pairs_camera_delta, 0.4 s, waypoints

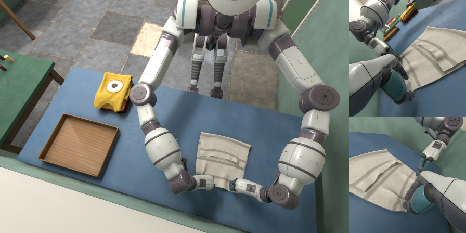R 155 348 970, 6 30 95, 98 14 -10, 0, tips 23 47 152, 26 68 154, 9 56 78. L 335 381 934, -1 48 88, 94 29 -15, 25, tips 21 -26 153, 22 -89 154, 9 -55 93. Base. Camera 1053, -2 -40 -92

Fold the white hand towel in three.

R: position x=+0 y=+1 z=+3 rotation rx=+0.1 ry=+0.0 rz=-0.1 thumb thumb_x=+1 thumb_y=+21 thumb_z=-8 index index_x=+3 index_y=-21 index_z=-9 middle middle_x=+0 middle_y=+0 middle_z=+0 | L: position x=-28 y=+0 z=+1 thumb thumb_x=+0 thumb_y=+0 thumb_z=+0 index index_x=+0 index_y=+0 index_z=+0 middle middle_x=+0 middle_y=+0 middle_z=+0 | base forward=+0 left=+0 turn_left=+0.0
